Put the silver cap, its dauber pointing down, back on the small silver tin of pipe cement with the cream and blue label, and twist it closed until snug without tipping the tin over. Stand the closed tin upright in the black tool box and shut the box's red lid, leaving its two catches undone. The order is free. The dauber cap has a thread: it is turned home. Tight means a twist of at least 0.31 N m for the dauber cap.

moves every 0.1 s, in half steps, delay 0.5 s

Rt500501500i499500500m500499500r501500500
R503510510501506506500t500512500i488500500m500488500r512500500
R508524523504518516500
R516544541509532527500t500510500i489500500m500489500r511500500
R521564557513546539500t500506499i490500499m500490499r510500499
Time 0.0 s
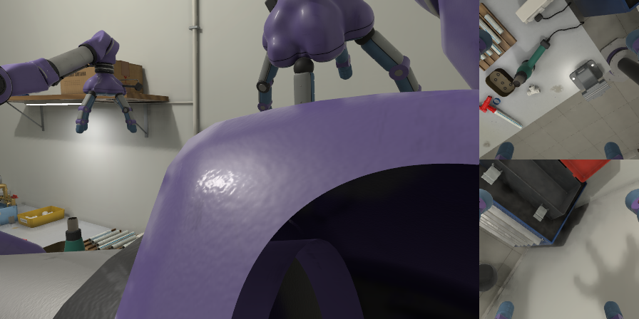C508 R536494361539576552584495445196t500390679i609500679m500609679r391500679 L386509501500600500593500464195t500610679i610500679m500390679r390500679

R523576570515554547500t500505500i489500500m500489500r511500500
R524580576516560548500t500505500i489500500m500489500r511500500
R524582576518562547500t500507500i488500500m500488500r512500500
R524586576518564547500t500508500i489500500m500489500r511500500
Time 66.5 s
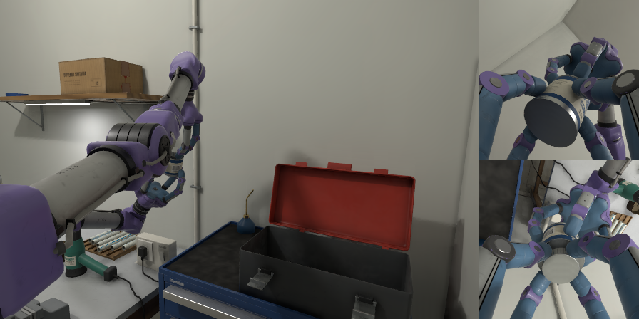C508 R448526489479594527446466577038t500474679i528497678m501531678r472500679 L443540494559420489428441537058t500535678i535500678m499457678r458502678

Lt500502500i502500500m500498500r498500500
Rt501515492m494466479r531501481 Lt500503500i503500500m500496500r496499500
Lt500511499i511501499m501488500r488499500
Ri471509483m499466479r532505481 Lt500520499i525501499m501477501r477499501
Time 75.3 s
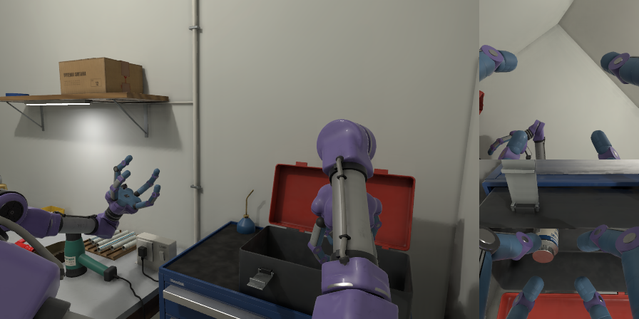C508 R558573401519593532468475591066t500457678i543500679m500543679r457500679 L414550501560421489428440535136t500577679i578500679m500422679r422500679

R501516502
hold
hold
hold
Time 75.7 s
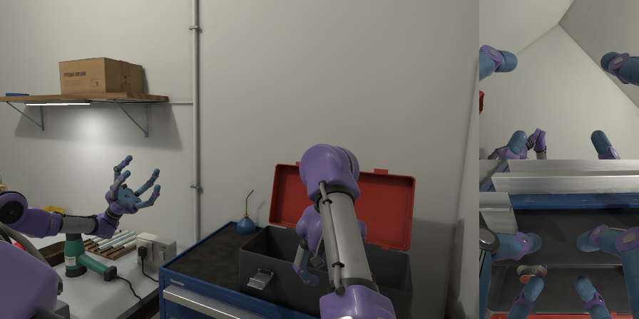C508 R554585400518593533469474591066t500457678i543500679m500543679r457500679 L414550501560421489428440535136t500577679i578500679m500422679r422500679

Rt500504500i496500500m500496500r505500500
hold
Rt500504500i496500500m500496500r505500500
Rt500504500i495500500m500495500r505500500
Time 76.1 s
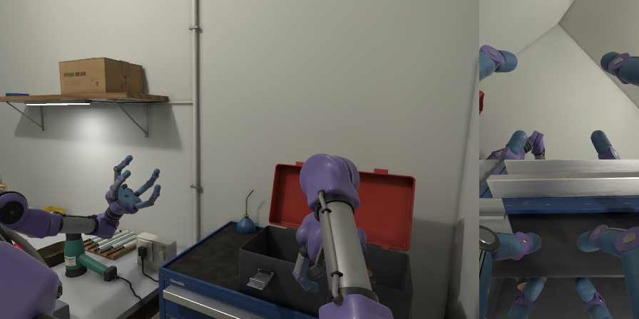C508 R554587400518593533469474591066t500457678i543500679m500543679r457500679 L414550501560421489428440535136t500577679i578500679m500422679r422500679

Rt500504500r505500500
Rt500504500i495500500m500496500r505500500
Rt500504500i495500500m500495500r505500500
Rt500504500i495500500r505500500
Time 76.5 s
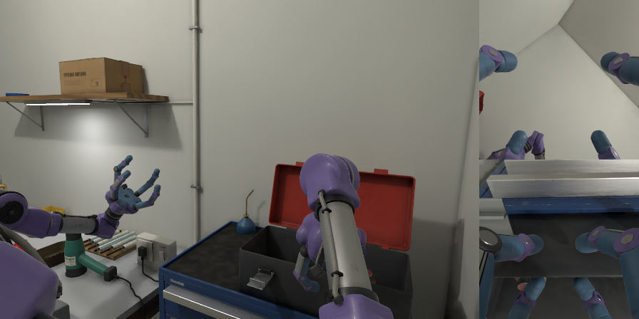C508 R554587400518593533469474591059t500461678i539500679m500539679r461500679 L414550501560421489428440535136t500577679i578500679m500422679r422500679

Rt500504500i495500500m500495500r505500500
Rt500504500i495500500m500495500r505500500
Rt500504500i495500500m500495500r505500500
Rt500504500i495500500m500495500r505500500
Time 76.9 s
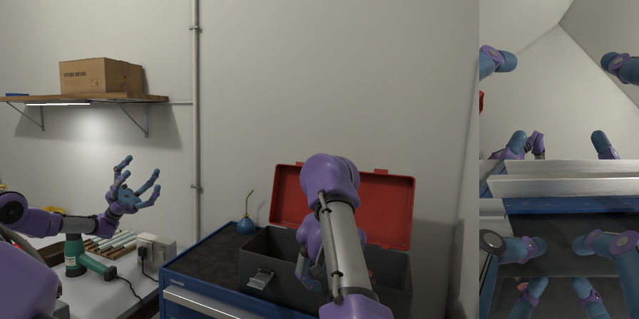C508 R554587400518593533469474591048t500467678i534500679m500534679r467500679 L414550501560421489428440535136t500577679i578500679m500422679r422500679

Rt500504500i495500500m500495500r505500500
Rt500504501i495500500m500495500r506500500
Rt500504501i495500500m500495500r506500500
Rt500505500i495500500m500495500r506500500
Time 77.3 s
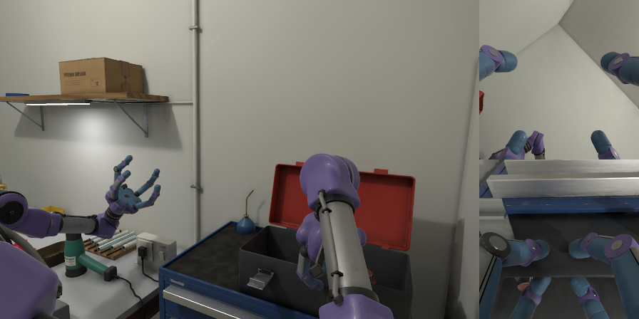C508 R554587400518593533469474591039t500471678i529500679m500529679r472500679 L414550501560421489428440535136t500577679i578500679m500422679r422500679

Rt500506500i495500500m500495500r506500500
Rt500506500i494500500m500494500r506500500
Rt500505500i494500500m500494500r506500500
Rt500506499i494500499m500494499r507500499
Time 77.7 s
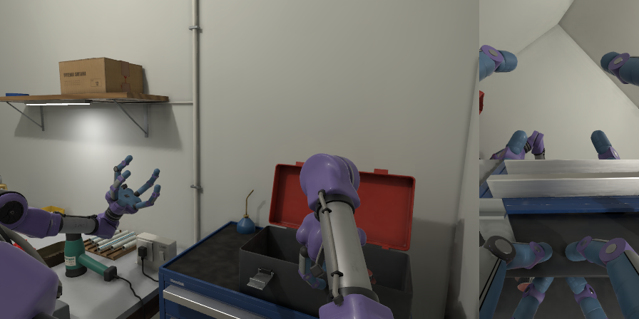C508 R554587400518593533469474591028t500476679i523500679m500524679r478500679 L414550501560421489428440535136t500577679i578500679m500422679r422500679

Rt500506500m500494500r501500499
Rt500501499i497500499m500498499r504500498
Rt500507495i488501493m500489493r514499492
Rt500513491i479501488m501480487r524499486
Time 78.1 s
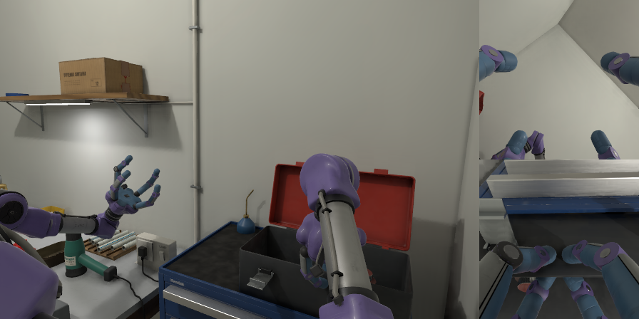C508 R554587400518593533469474591016t500483679i517500679m500518679r484500680 L414550501560421489428440535136t500577679i578500679m500422679r422500679

Rt500515490i477502485m501478485r525499484
Rt500514492m501478486r524498484
Ri479505487r524497484
Rm502477485r525497484
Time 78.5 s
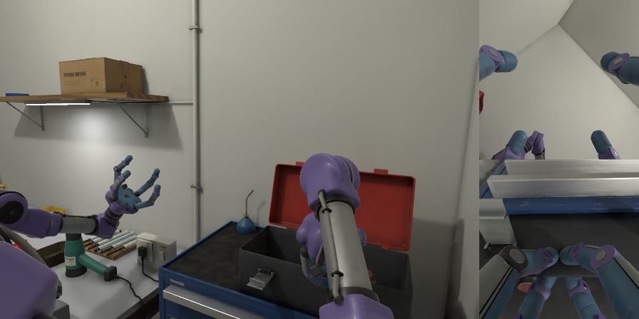C508 R554587400518593533469474591011t500485679i515499679m499515679r486501680 L414550501560421489428440535136t500577679i578500679m500422679r422500679

Rt500514492i479506486r525497483
Rr526496483
Rt500514491i478507485m502476484
Rr527496482
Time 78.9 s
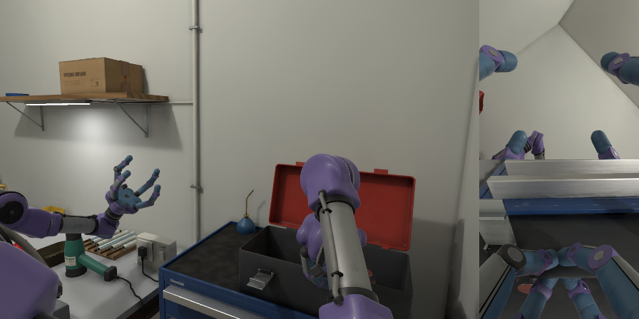C508 R554587400517593532469474591007t500487677i512497678m499514678r488502679 L414550501560421489428440535136t500577679i578500679m500422679r422500679

Ri477508485m502475483
hold
hold
Ri477509485r527495482
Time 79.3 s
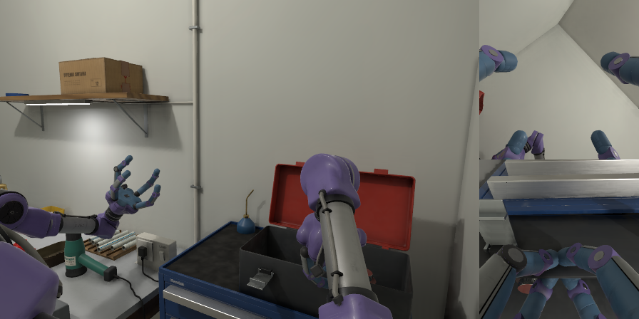C508 R554587400517593532469474591007t500487677i512497678m499514678r488502679 L414550501560421489428440535136t500577679i578500679m500422679r422500679

R499498503
R499498507
R500498516i478510485r527494481
R499498523
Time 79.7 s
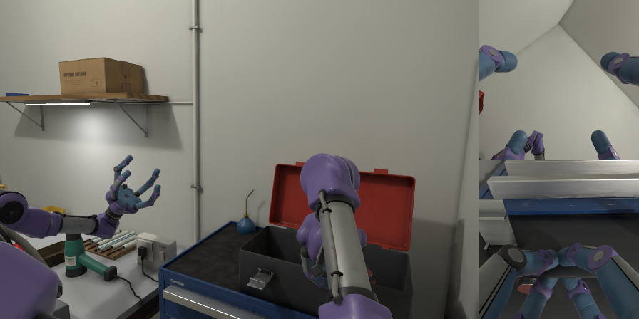C508 R554587400517593532469474591007t500487677i512497678m499513678r488502679 L414550501560421489428440535136t500577679i578500679m500422679r422500679

R497498531
R496498537502498499500t499514491i478511485m503475483r527493482
R497498543
R496498546
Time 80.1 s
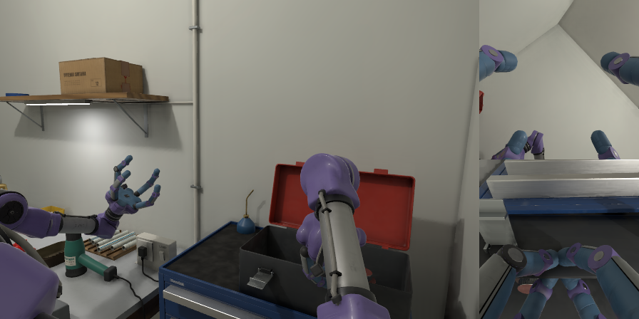C508 R554587401517593532469474591007t500487677i512497678m499513678r488502679 L414550501560421489428440535136t500577679i578500679m500422679r422500679

R496498546t499514492i478512486
R494498547503498498500
R496498546
R496498546502498499500t499514491i479513485r527492481
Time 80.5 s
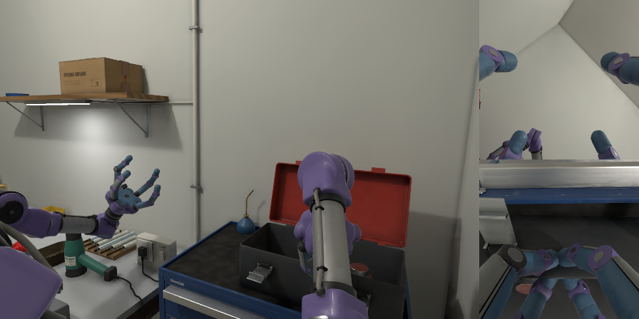C508 R554587408517593532468475591007t500487677i512498678m498514678r488502679 L414550501560421489428440535136t500577679i578500679m500422679r422500679

R496498541
R496498534503498498500t499514491i479513485m505474482
R498498524
R498498517t499514492i480514486m506475483
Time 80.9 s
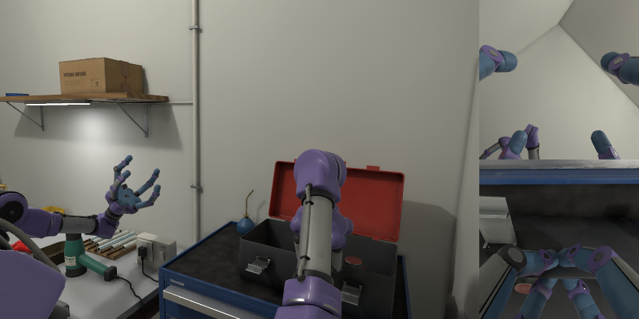C508 R553587419516593532467475591007t500487677i511498678m498514678r488501679 L414550501560421489428440535136t500577679i578500679m500422679r422500679

R498498513t499514492
Rt499514492r528491481
Rt498514492
Rt498514492
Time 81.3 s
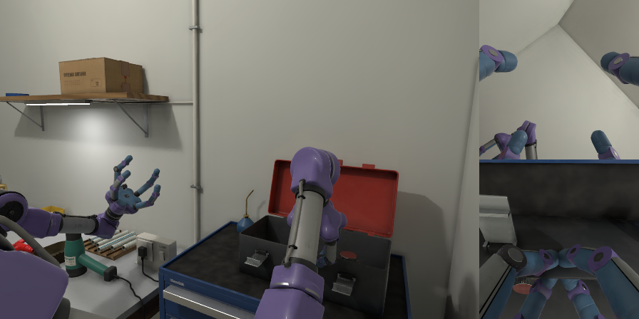C508 R553587425516593532466475591007t500487677i511498678m498514678r487501679 L414550501560421489428440535136t500577679i578500679m500422679r422500679

Rt498514492
Rt499510494i484506490m504480488r522493486
Rt500503498i495504497m502493496r508497496
Rt500499500i501500500m500501500r499500500
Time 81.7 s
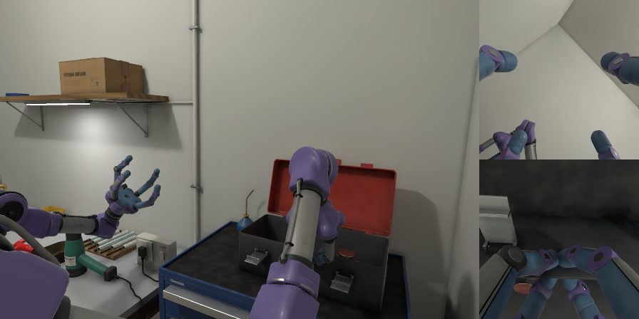C508 R552587426516593532467475591007t500488677i511498678m498514678r487501679 L414550501560421489428440535136t500577679i578500679m500422679r422500679

Rt500497500i503500500m500503500r497500500
Rt500495500i505500500m500505500r495500500
Rt500487499i517501501m502518500r481499499
Rt500465502i526501501m503531499r472499499
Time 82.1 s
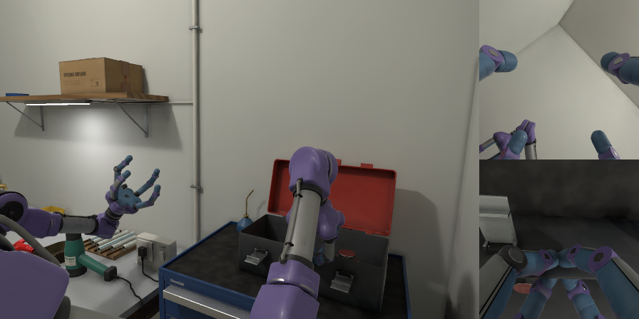C508 R552587426517593532467475591008t500487678i512498678m497514679r487501680 L414550501560421489428440535136t500577679i578500679m500422679r422500679

Rt500468501i531501501m502534500r463499499
Rt500463501i541501501m501534501r464499500
Rt500472500i537501501m500531501r467499501
Rt500479500r478499500
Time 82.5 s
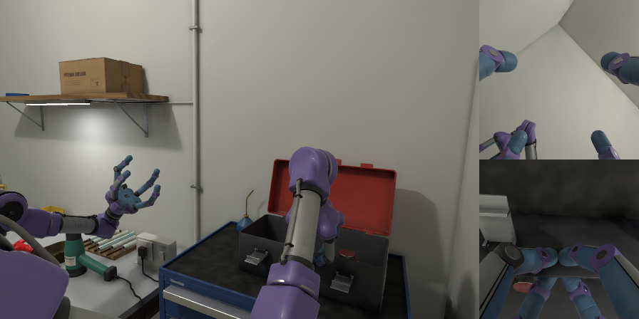C508 R552587426517593533466474590019t500481678i517499678m497520678r481502679 L414550501560421489428440535136t500577679i578500679m500422679r422500679

Ri513500499r488500500
Rt500491500
Rt500492500
Rt500492500
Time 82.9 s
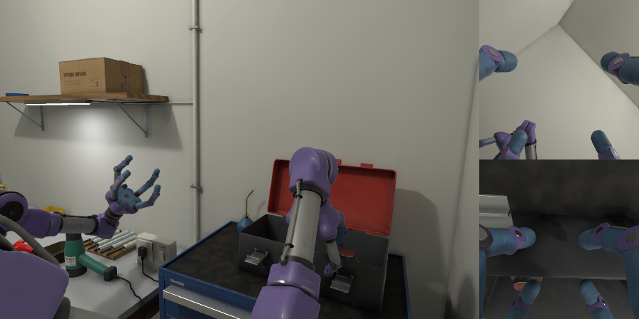C508 R552587426517593533466474590108t500436679i564500680m500564679r435500679 L414550501560421489428440535136t500577679i578500679m500422679r422500679

Rt500492500
R501500497t500492500
R496492500t500493500
R489478501
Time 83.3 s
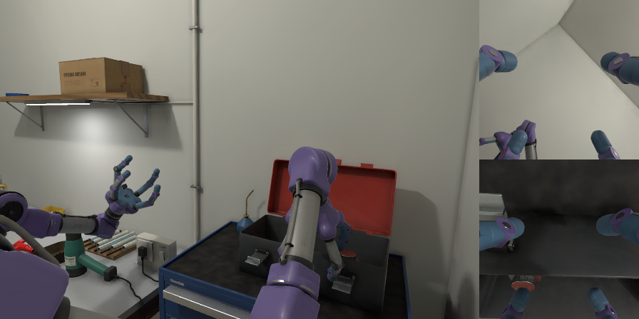C508 R552587426517593533466474590121t500431679i572500679m499572679r428500679 L414550501560421489428440535136t500577679i578500679m500422679r422500679

R476454507
R468434513t500503500
R484424532503500498500t500505500
R508422551509502495500
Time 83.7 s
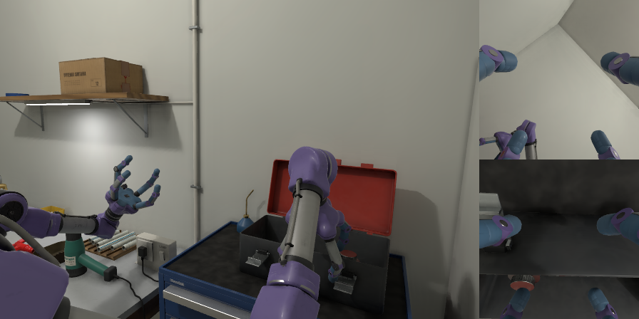C508 R552586426517593533466474590127t500426679i572500679m500572679r428500679 L414550501560421489428440535136t500577679i578500679m500422679r422500679

R524424562510504494500
R530426566512504493500
R534428568512504493500
R535430570514504492500
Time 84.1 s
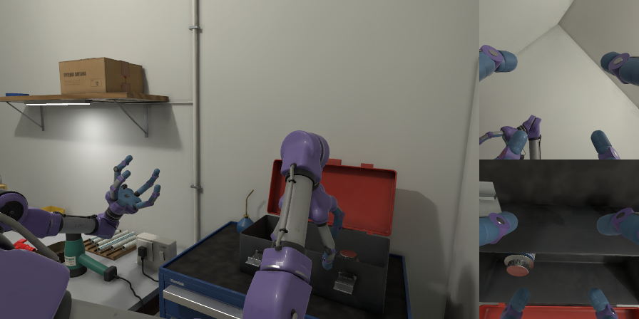C508 R547574430517592534466473590127t500425679i572500679m500572679r428500679 L414550501560421489428440535136t500577679i578500679m500422679r422500679

R533430571515502489500
R533432571515502489500
R537434573515504489500
R538438575516504491500
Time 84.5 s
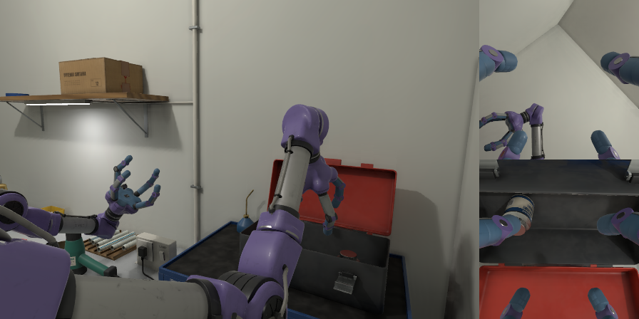C508 R553558443521589540467468589125t500427679i572500679m499572679r428500679 L414550501560421489428440535136t500577679i578500679m500422679r422500679

R540448579516504491500
R542462582515504489500
R541488578515502489500
R538512572514502492500
